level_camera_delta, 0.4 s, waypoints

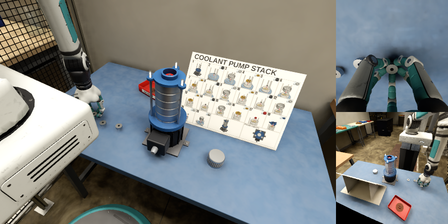R -314 568 590, 0 100 0, -3 0 100, 27, tips 0 -21 146, 20 -6 147, 13 17 146, -12 18 146, -20 -7 147. Base. Camera 584, 2 68 73, 100 -3 0

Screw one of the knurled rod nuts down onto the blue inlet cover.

R500500500500500500481t500509496i486504494m493490495r507490495l514504494 B500500500
